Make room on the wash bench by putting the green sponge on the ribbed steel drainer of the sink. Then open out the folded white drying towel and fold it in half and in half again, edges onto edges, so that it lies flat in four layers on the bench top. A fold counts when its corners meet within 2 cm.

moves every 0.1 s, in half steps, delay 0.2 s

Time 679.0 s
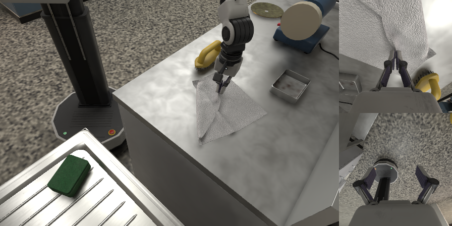C551 R318621320500600500400500496096e315521385 L548637386502600500415501553002e521533444

L432436502498464472500
L427436500500462469500
L424444501501462471500
L419456498501462471500
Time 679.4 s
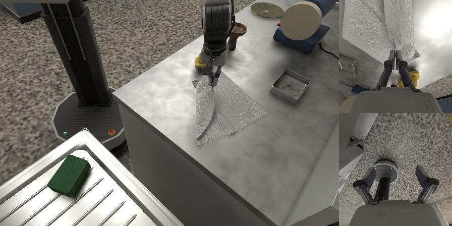C551 R318621320500600500400500496096e315521385 L538626385518598501408517534002e521527450

L416472499501462471500
L418504500501462471500
L420536501499460470500
L423556498499462470500
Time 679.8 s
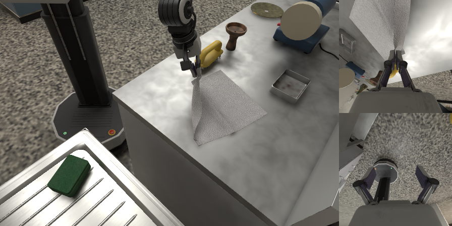C551 R318621320500600500400500496096e315521385 L520617384541591510409541505002e503510430

L428562498498462472500
L429568499498462472500
L436566500500464473500
L448558501500470478500
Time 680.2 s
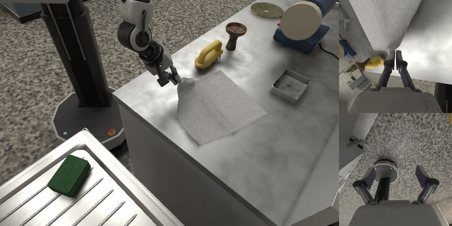C551 R318621320500600500400500496096e315520385 L504629383556580523422560481002e476516402

L464544500497476483515
L479520501497486492500
L489500499
L494494499
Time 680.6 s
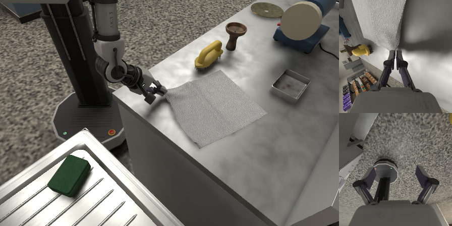C551 R318621320500600500400500496096e315520385 L495639383562571534437571467009e462526392

L490494497
L474492489
L462482481
L461464481
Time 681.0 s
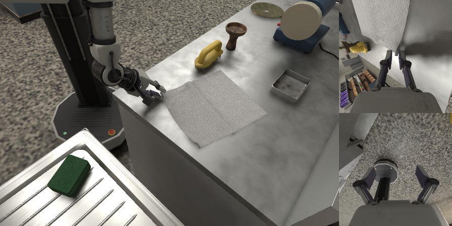C551 R318621320500600500400500496096e315520385 L493639382561571535438571465017e460527391

L469452485
L483464494
L496486500
hold
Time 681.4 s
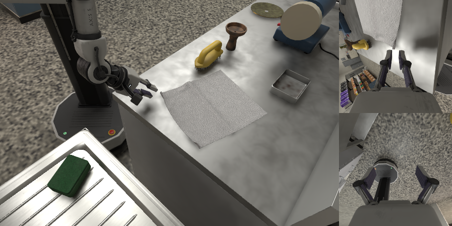C551 R318621320500600500400500496096e315520385 L485632377562571535438571465017e451520391

hold
hold
L498498504
L514496507498500504500
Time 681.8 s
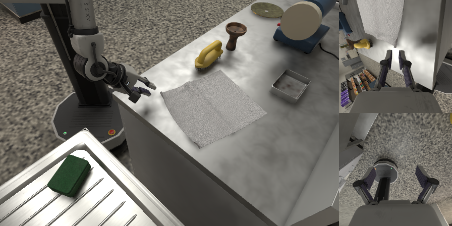C551 R318621320500600500400500496096e315520385 L486631377561571535438571465017e451521391

L546492511493500510500
L576492517489500517503
L599490522487500522500
L607492523486500524504
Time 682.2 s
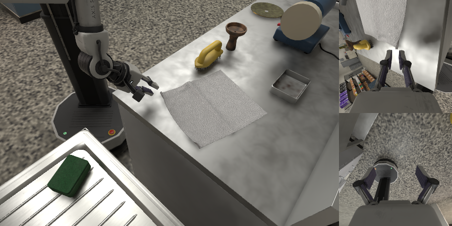C551 R317621320500600500400500496096e315520385 L489631378559573533436568464017e457519393

L608498524486500524500
L607502523487500522500
L607504522485500522500
L607506522484500523504
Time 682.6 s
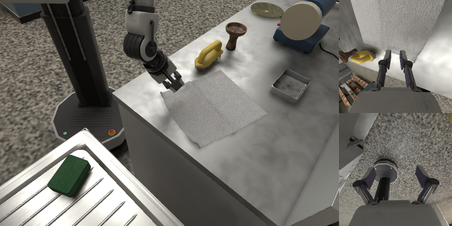C551 R318621320500600500400500496096e315520385 L514630383542587525424549457022e496517416

L609508522486500524500
L609506522487500522500
L607506522485500522500
L607504522485498522504
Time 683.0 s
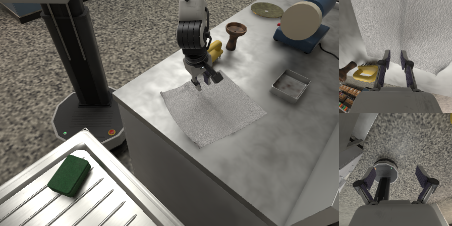C551 R318621320500600500400500496096e315521385 L534632386527595516417531453026e512524433

L607506523487498522500
L597510521487500522500
L581520517487500518500
L554518509490500511500
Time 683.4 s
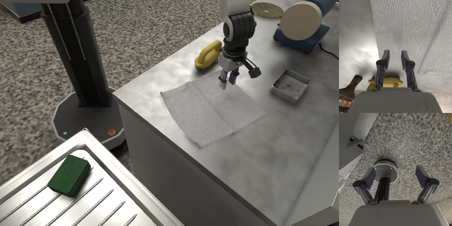C551 R318621320500600500400500496096e315521385 L557634391509599507414511450030e521534445

L523508503
hold
hold
L496494505498500499500
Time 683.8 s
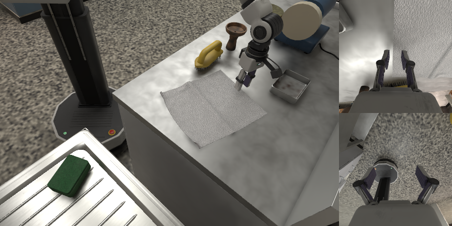C551 R318621320500600500400500496096e315521385 L570638393499600500413499450030e521543440

hold
hold
L496512500
L494522499
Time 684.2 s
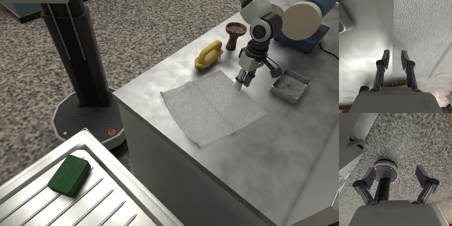C551 R318621320500600500400500496096e315521385 L570638393499600500413499450030e521542441

L496520500
L496510503498500499495
L494502504
L490502502500500500489
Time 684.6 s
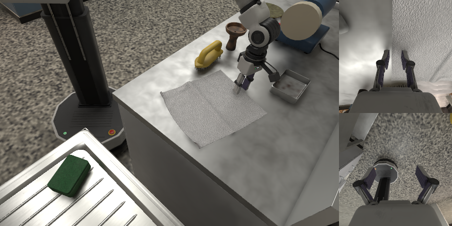C551 R318621320500600500400500496096e315521385 L569642392499600500413499450030e520545438

L491502500
L491502500501500498494
L489502499
L491502500500500500494
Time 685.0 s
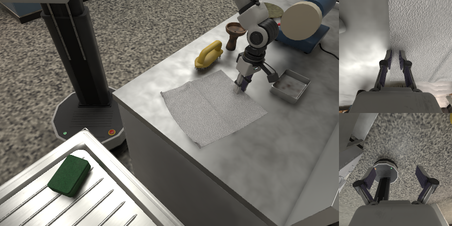C551 R318621320500600500400500496096e315521385 L568642392499600499413499450016e520544438

L487502498500500500494
L486502497500500500495
hold
L492500503
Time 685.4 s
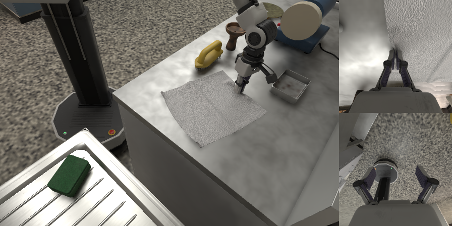C551 R318621320500600500400500496096e315521385 L567642391499600499413499450004e520544437

hold
L495496502
L489482499
L484468497
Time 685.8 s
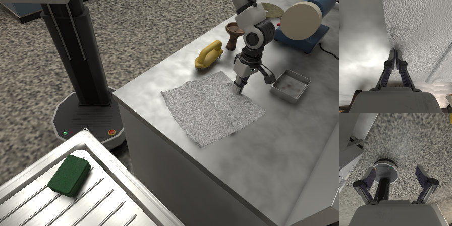C551 R318621320500600500400500496096e315521385 L566642390499600499413499450002e520543438

L487470500
hold
hold
hold
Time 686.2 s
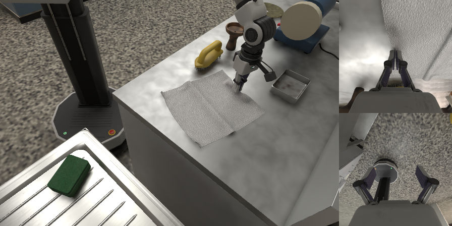C551 R318621320500600500400500496096e315521385 L564638389499600499413499450002e520540440

hold
hold
L487468498504500493500
L477440493508500484500
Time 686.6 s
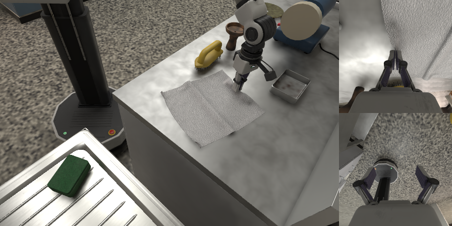C551 R318621320500600500400500496096e315521385 L564638389499600499413499450002e520540440

L461424485511500481500
L447424476514500480500
L439432470515500478500
L433440465514500476500
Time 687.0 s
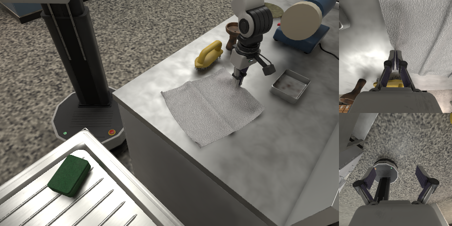C551 R318621320500600500400500496096e315521385 L560628387508600504414509450002e520533443

L425450461513500478500
L421462461512500479500
L417482459512500479500
L416504457512500479500
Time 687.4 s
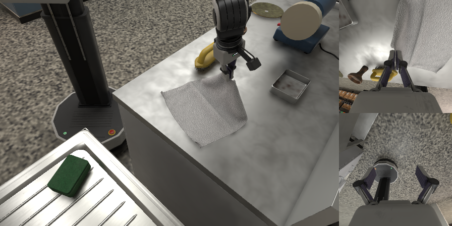C551 R318621320500600500400500496096e315521385 L545615378527595515418531453002e508518432

L418526458512500479500
L424542460512500479500
L431554464512500479500
L436562466512500479500
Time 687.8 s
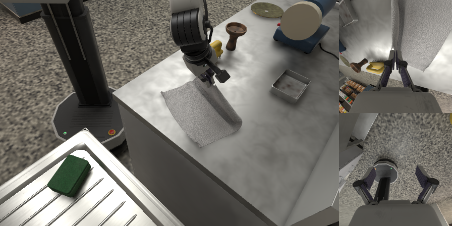C551 R318621320500600500400500496096e315521385 L530616370540589523423546456002e495516416

L443570472513500478500
L452574476511500478500
L465566485509502482500
L479552492506502487515
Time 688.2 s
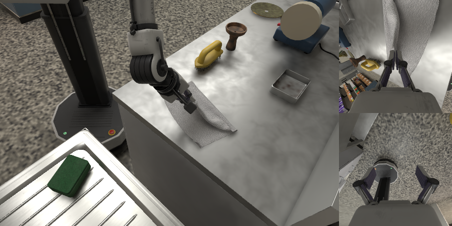C551 R318621320500600500400500496096e315520385 L516629362554578532432562461002e475527397

L490524497
L494500499499500497500
L493494501
L490494497
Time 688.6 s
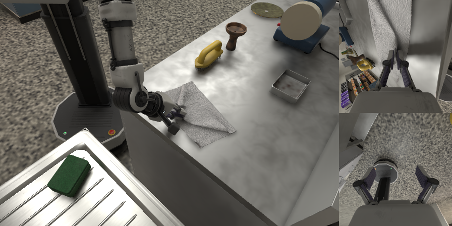C551 R318621320500600500400500496096e315520385 L511640359561571535439571465014e466540389

L475490488
L462482481
L461464481
L467450486
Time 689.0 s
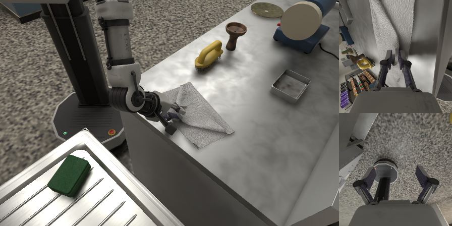C551 R318621320500600500400500496096e315520385 L509639357561571535439571465017e464540389

L483462494
hold
hold
hold
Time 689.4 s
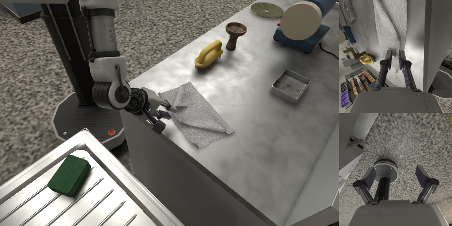C551 R318621320500600500400500496096e315520385 L502631354562571535439571465017e459535388

hold
hold
L507492508493486501500
L516488512485472504503
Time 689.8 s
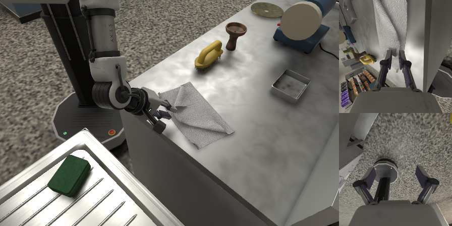C551 R318621320500600500400500496096e315520385 L502632354561571535439571465017e459535388

L526488515479462507500
L532490516474456507505
L535492515474452507500
L535494515474452507500
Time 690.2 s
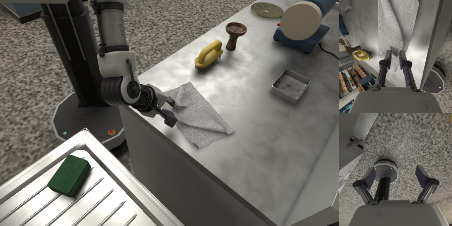C551 R318621320500600500400500496096e315520385 L506630356551577538446563444022e467533392

L533498514472452506500
L533502514472452506503
L534506512472452506500
L534508512474452507500
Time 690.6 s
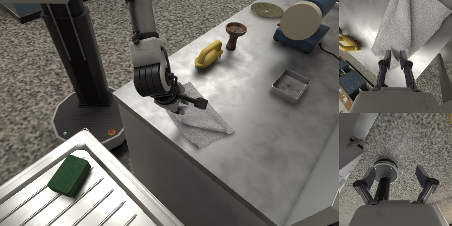C551 R318621320500600500400500496096e315520385 L514630358533587537468547418025e479531397

L534508512474452507500
L534506512472452506504
L532506511472452506500
L531506513472452506500
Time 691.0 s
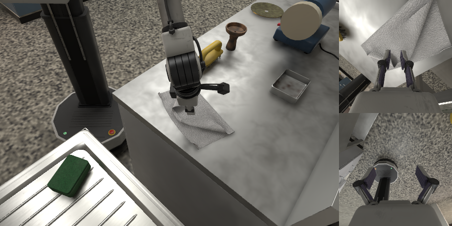C551 R318621320500600500400500496096e315520385 L522632360516594529498529404028e490532404

L532508511472452506500
L530512511474454507503
L522516509477458506500
L514518507480466504500
